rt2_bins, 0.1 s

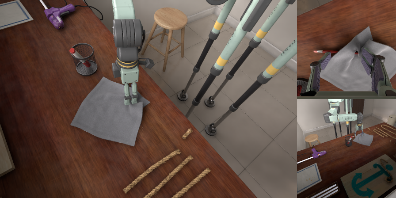R 492 424 775, -1 3 -100, -43 90 3, 84. Camera 409 791 1312, 0 -54 -84, -98 -16 10

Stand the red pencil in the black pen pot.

0 127 128 128 128 128 127 77
